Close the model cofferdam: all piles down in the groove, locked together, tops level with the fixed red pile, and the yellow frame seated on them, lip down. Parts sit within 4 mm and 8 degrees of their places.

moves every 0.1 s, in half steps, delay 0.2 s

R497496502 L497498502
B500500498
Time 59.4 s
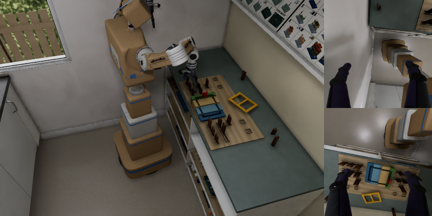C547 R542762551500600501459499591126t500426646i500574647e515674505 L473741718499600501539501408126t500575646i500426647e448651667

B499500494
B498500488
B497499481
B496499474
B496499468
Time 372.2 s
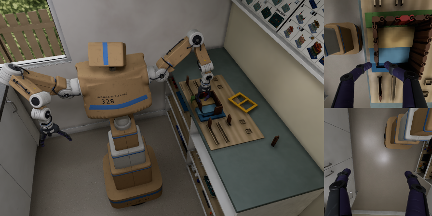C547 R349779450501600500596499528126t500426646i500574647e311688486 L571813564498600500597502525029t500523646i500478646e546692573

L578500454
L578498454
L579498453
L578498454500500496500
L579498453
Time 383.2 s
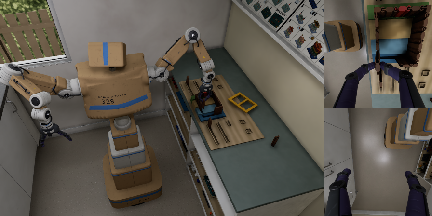C547 R349779450501600501596499528126t500426646i500574647e311688486 L571805558498600498597502525005t500511645i500489646e541691580

L498508501
L498510501
L498510501
L498508501
L499508503
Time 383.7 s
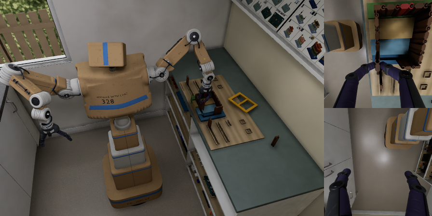C547 R349779450501600501596499528126t500426646i500574647e311688486 L571809558498600498597502525005t500511645i500489646e543693580

L498508504
L497508502
L498508501
L498510501
L499510503
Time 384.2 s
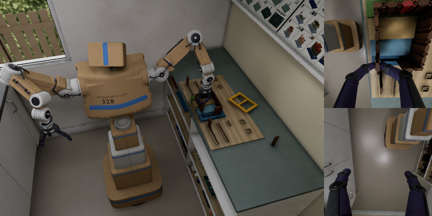C547 R349779450501600500596499528126t500426646i500574647e311688486 L571811558498600498597502525005t500511645i500489646e545695580

L499508503
L497508502
L497508502
L498508501
L498508501
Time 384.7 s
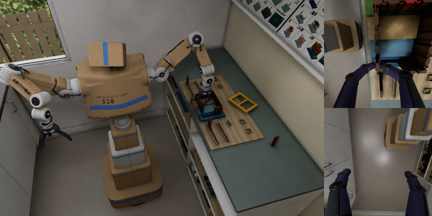C547 R349779450500600500596499528126t500426646i500574647e311688486 L571815558498600498597502525005t500511645i500489646e547697580

L498506501
hold
L499498503
hold
hold
hold
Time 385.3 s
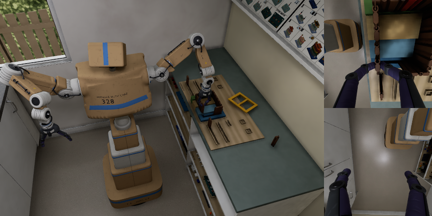C547 R349779450500600500596499528126t500426646i500574647e311688486 L571817558498600498597502525005t500511645i500489646e548699579

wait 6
L497498502
L496500500
L498502501
L498504501
L498504501
L497504502
